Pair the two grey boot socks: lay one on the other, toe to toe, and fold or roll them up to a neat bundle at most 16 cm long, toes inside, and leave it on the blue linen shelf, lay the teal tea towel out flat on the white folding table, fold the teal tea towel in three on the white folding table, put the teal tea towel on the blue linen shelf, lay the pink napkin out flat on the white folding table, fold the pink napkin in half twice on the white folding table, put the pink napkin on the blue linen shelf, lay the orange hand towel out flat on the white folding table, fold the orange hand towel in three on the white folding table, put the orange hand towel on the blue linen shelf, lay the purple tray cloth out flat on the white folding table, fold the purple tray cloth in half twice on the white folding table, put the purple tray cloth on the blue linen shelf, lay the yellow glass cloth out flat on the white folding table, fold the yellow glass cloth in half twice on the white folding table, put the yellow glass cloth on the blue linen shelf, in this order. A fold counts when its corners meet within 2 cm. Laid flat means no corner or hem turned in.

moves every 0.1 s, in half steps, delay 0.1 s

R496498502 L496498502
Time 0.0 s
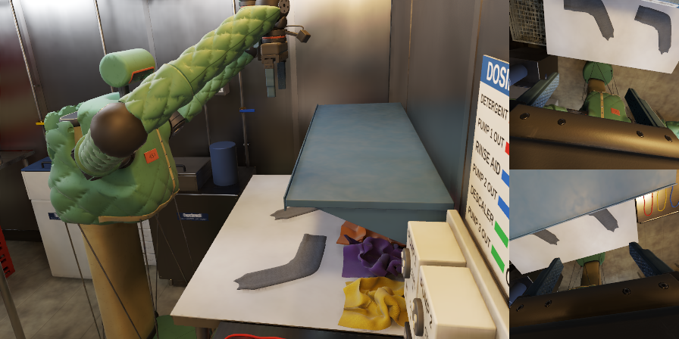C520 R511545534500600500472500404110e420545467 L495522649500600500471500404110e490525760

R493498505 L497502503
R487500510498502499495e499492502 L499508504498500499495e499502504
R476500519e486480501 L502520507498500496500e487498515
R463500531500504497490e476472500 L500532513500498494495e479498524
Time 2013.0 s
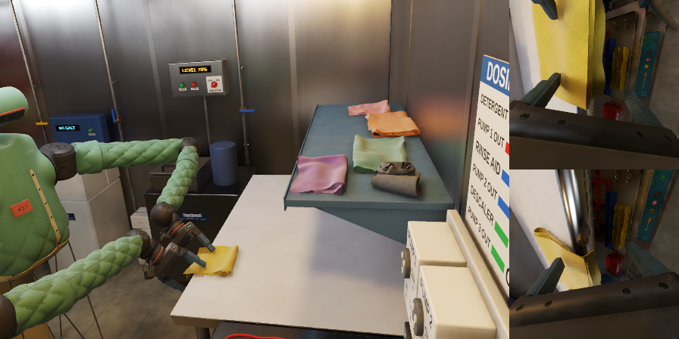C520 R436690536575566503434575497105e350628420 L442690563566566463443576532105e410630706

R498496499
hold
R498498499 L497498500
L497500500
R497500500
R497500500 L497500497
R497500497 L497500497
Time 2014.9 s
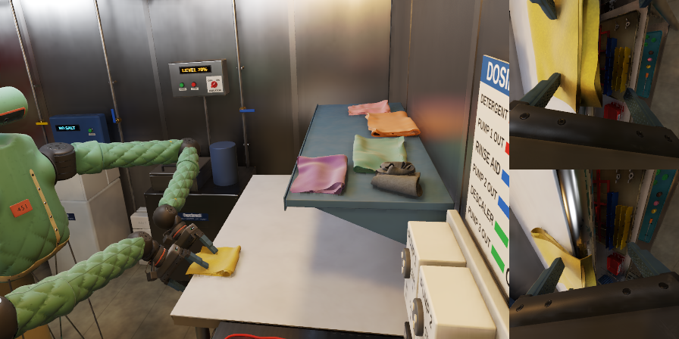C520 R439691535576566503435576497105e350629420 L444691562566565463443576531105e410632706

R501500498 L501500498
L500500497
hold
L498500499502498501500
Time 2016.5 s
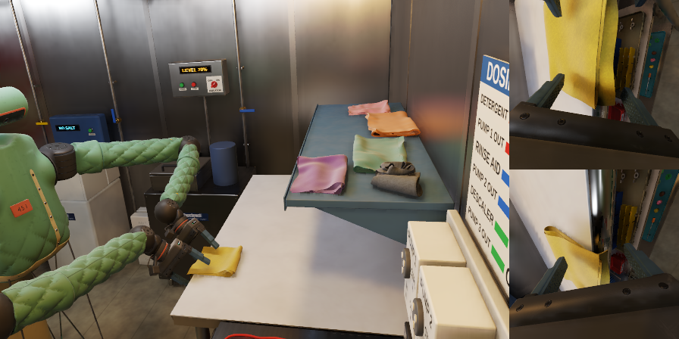C520 R441685534575566503434575497094e350626420 L447685562567564463443576531094e411629706

R503494497 L503492497
R501492496500500497496 L500492497498500499496
R500490497 L498490499
R496490499500500500495 L497490500500500500495
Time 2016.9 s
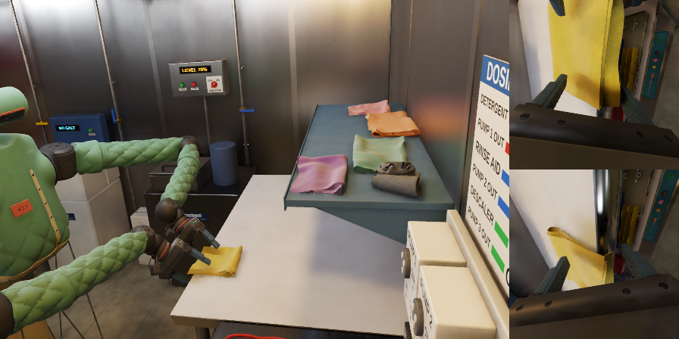C520 R443684534576565503435576497086e350625419 L448684561568563462444577531086e411629706

R494488500 L496488502
R494486500500500500494 L496486502500500497494
R493486499 L493486502
R493478499500500497494 L494478500500500497494
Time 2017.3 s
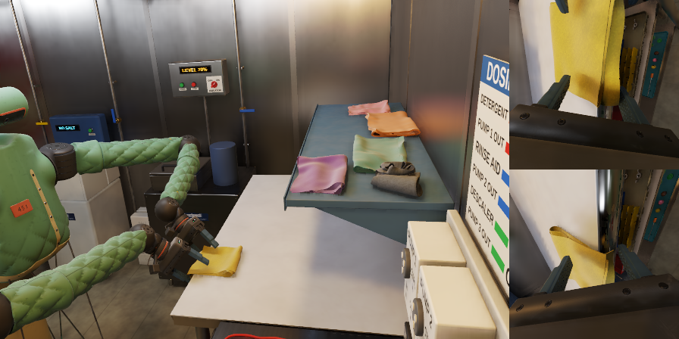C520 R442683534576565503435576497076e349625419 L447683562568563462444577530076e410629707

R493476499 L495474503500500497500
R494472498500500497493e501486498 L496468502498500496492
R497476497 L497472503e503488497
R500484500498500499495 L502478501501500496494
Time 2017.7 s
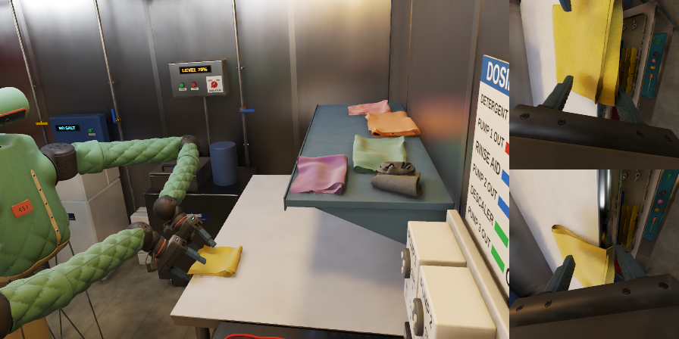C520 R440681534576565503435576498065e349623419 L446681562567563462444578530066e410628708

R497494500 L499490502
R493494499500500500495 L496494502501500498495
R492490501 L494490500
R492490501500500500494 L493488499500500500494
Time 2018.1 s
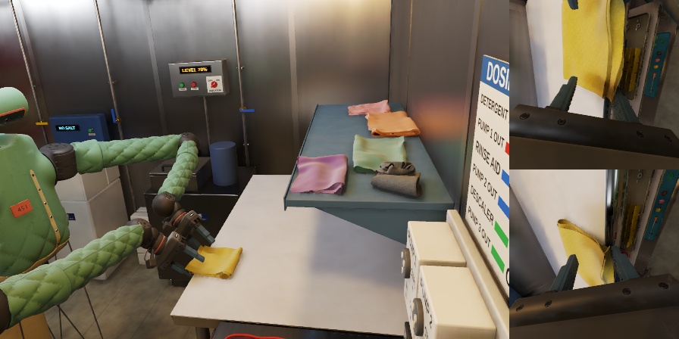C520 R440678534576565503435576498055e349621419 L446678563569562462446578530055e410626708

R493490499 L494490500
R495490496500500500494 L496492502500500500494
R495492496 L497494500
R495492496 L497494497
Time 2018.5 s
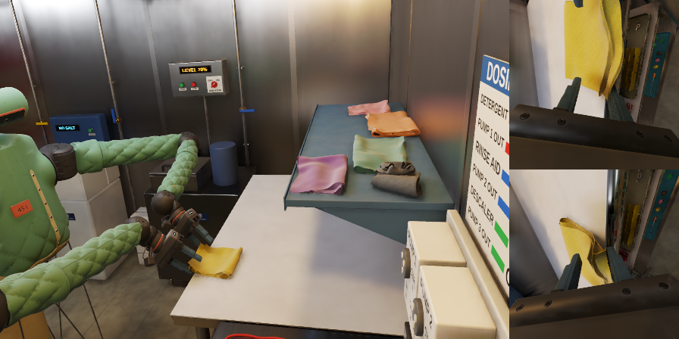C520 R439677534576565503435576497043e349621418 L445677563569562462446578530043e410625709

hold
hold
R498498499501500498497 L497496500500500500497
R497496500501500498507 L497496500500500500507
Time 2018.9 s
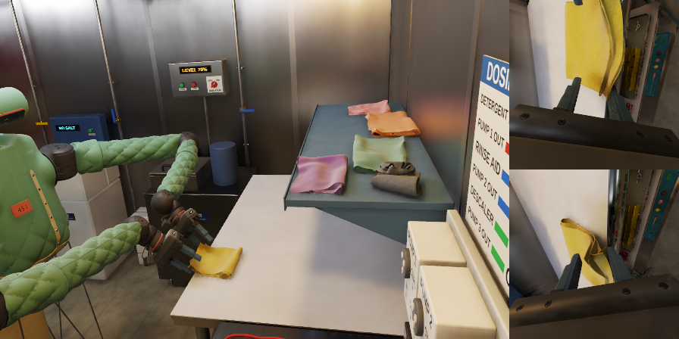C520 R439676534576565503435576497043e348620418 L445676563569562462446578530043e410625708

R496496499
L497496497
hold
hold
hold
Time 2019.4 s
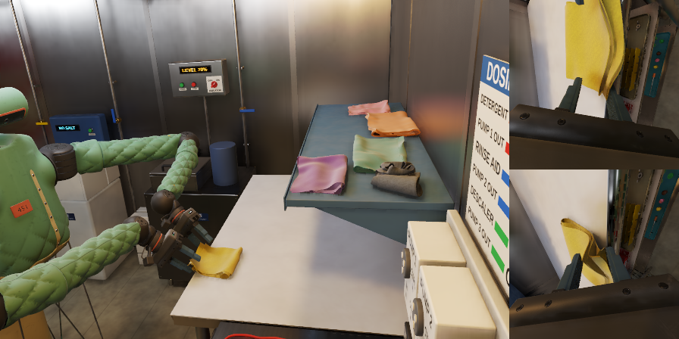C520 R439676534576565503435576498040e348621418 L445676563568562462445578530040e410625709

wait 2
R498494499498500499500 L494498500500500500497
R497492500498500499503 L493498502500500500488
R496490499 L493500502
R497488497500500500505 L490500502500500497492
R500486497 L487500502
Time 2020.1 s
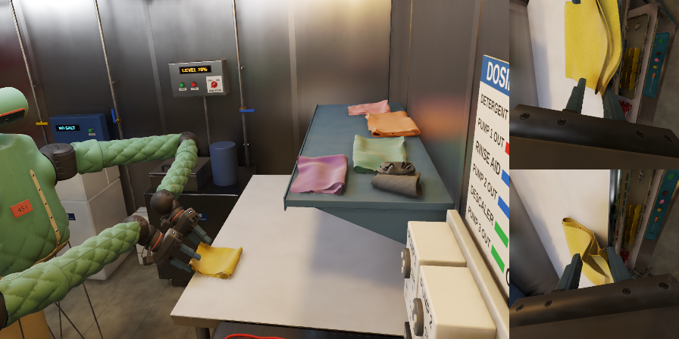C520 R439675534576564503436576497043e348620418 L445676564568562462445578530028e409625709

R500486497498500499500 L487500502500500500492
R501486498 L490502502
R500488500498500499504 L493504502500500500494
R500488500 L494504500
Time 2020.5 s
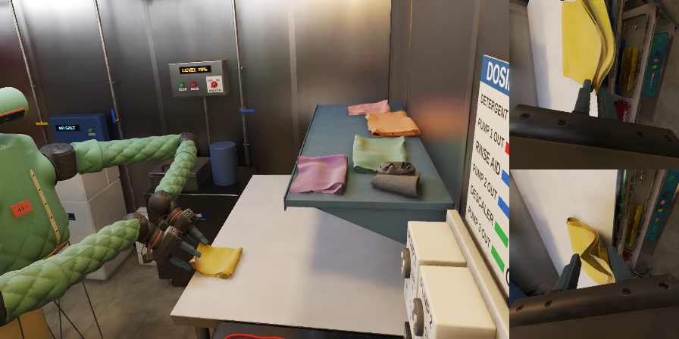C520 R439673533577564503436577497045e348619418 L443677564569562462446579530012e409626710

R500488500501500498500 L494504500
R500488500 L494502500
R498490499500500497500 L494500500
R498492499 L497500500
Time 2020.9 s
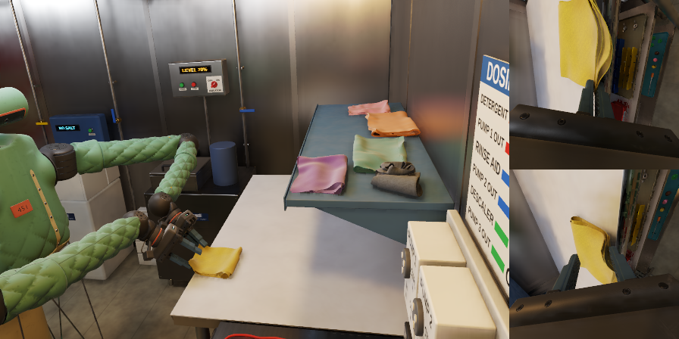C520 R440671534577564503436577497049e348618418 L442679565569562462446579529005e409627710

R498494499500500497500
R498494499
R496494499501500498500
hold
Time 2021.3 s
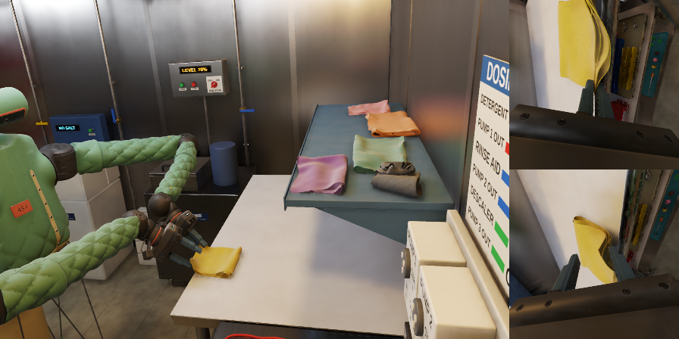C520 R440670533578562502438578497049e348618418 L442679565569562462446579529005e408627710

hold
R498498499
hold
R497498500498500499504
R497500500
R497502500
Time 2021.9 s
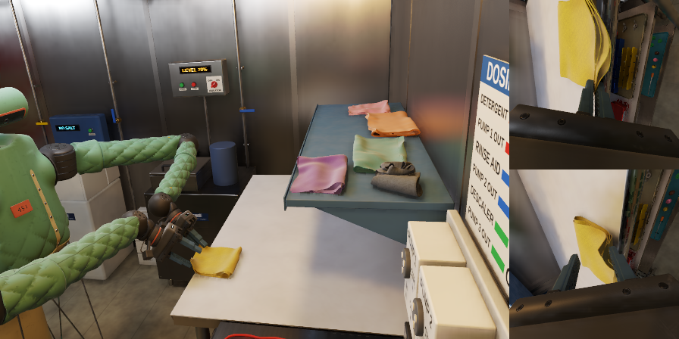C520 R440670533579562502438579497049e348618418 L442679565569562462446579529005e408627710

R496506499502500501500
R496510499
R496512499502498501500
R496510502502498501505e502504501
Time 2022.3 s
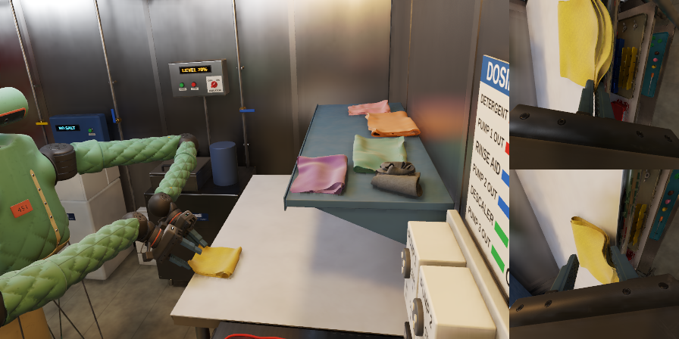C520 R439672534578562503438578497053e348619418 L442679565569562462446579529005e408627710

R497508500
R497506500499500502506
R497508500
R496508502500500503506
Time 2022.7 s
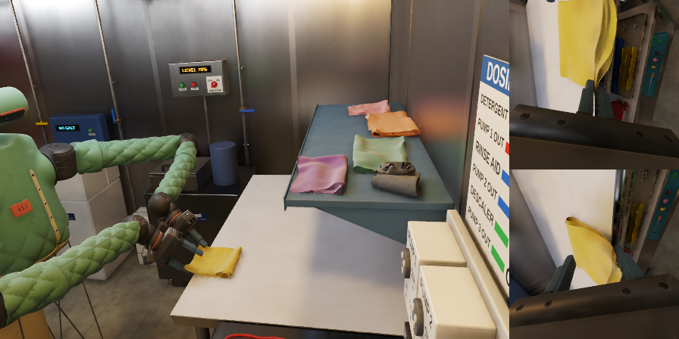C520 R439674534577563504437578497064e348620418 L442679565569562462446579529005e408627710

R496508502
R496506502500500500507
R496510502
R496514502500500500508
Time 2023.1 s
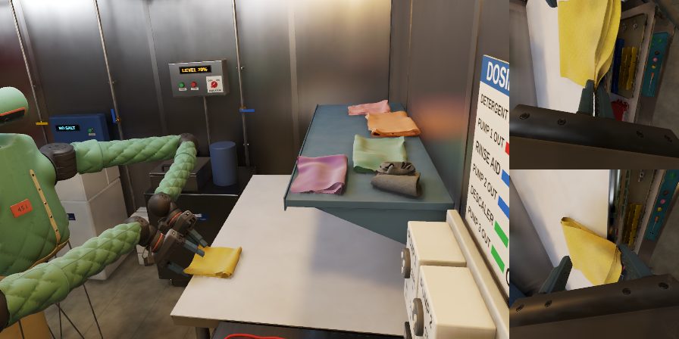C520 R439677535577564503436577496077e349621418 L442679565569562462446579529005e408627710

R496516502
R496516502500500500507
R496514502
R494512500501500498503
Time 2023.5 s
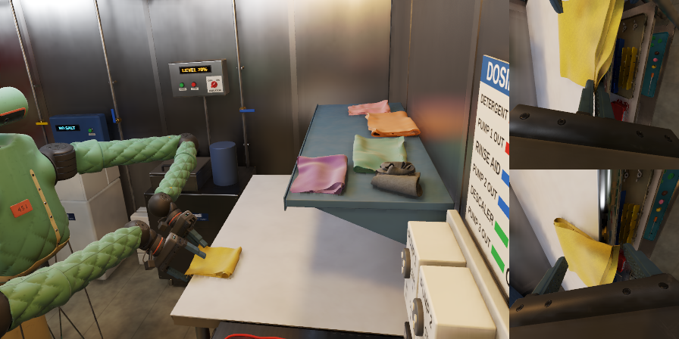C520 R439681535577564503436577496092e349624419 L442679565569562462446579529005e408627710

R494508500
R494502500
hold
R496498499
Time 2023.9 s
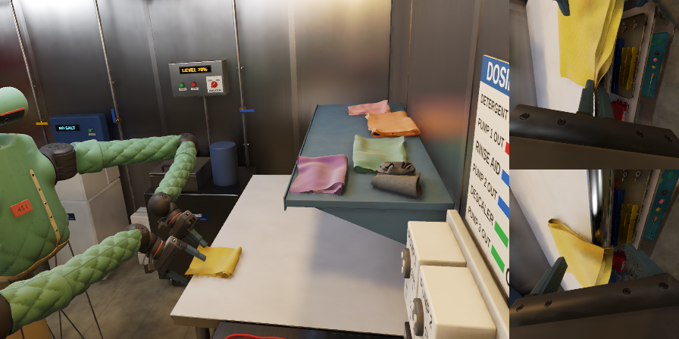C520 R438683535577564504436577497095e349626419 L442679565569562462446579529005e408627710

hold
hold
R501496498
R504496495
R508498494500502497500
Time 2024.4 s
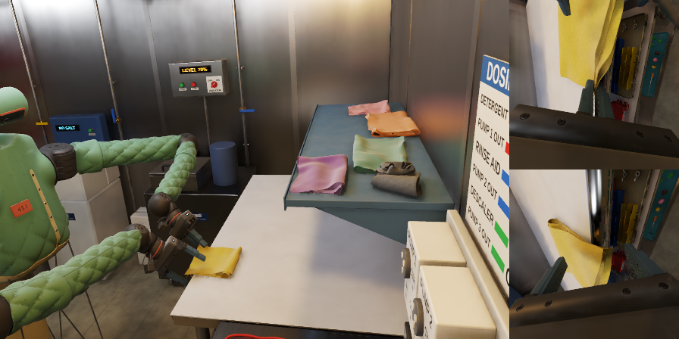C520 R438683535577564504436577497095e349626419 L442679565569562462446579529005e408627710

R509500492500502494500e502504501
R509500492500500494500
R509498492500500494500
R508500494501500496500
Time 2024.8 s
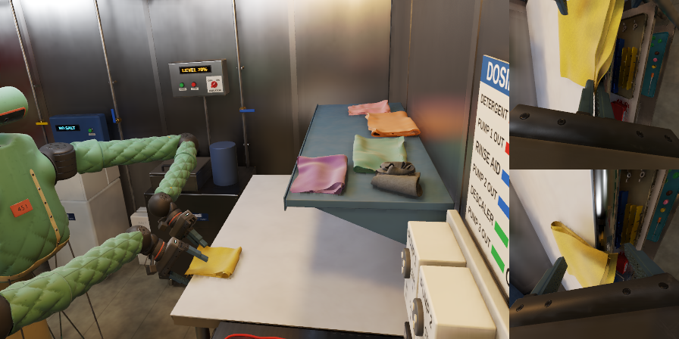C520 R441683534579562503438579497095e349626419 L442679565569562462446579529005e408627710

R505498494501500496503
R501496496
R497494497500502497497
R497490500
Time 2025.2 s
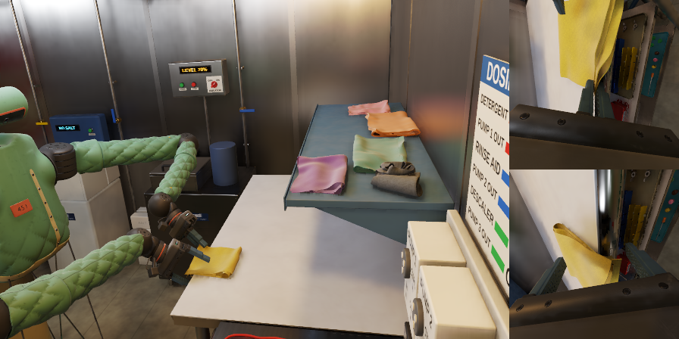C520 R442683533580560503441580497098e348627418 L442679565569562462446579529005e408627710

R497488500500500497492
R498486499
R497488497501500498497
R496490499
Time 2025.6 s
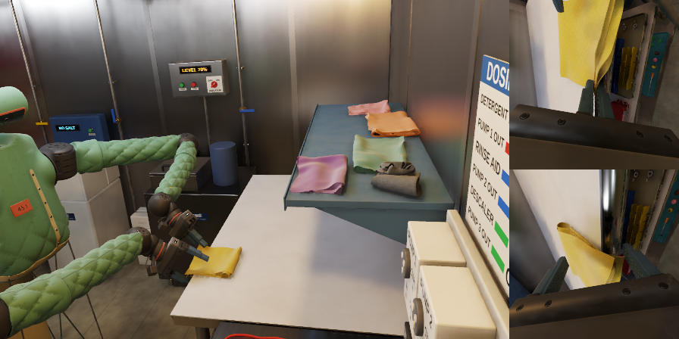C520 R442682533581558503442581497090e348627418 L442679565569562462446579529005e408627710

R493486499500500500496
R490484499
R489484501500500497495
R489488501
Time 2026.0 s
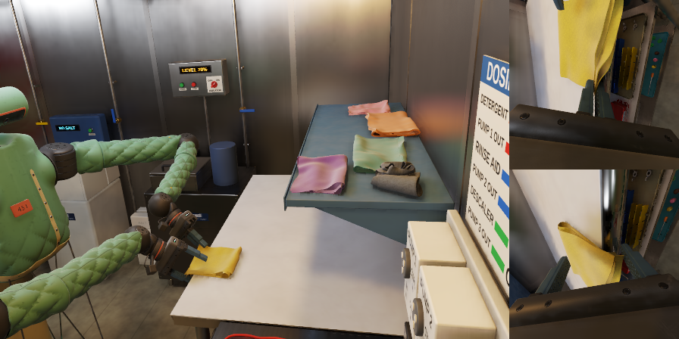C520 R441680533581559503441581498084e348626418 L442679565569562462446579529005e408627710

R490494502498500499497
R492494501
R492494501500500500496
R493492499
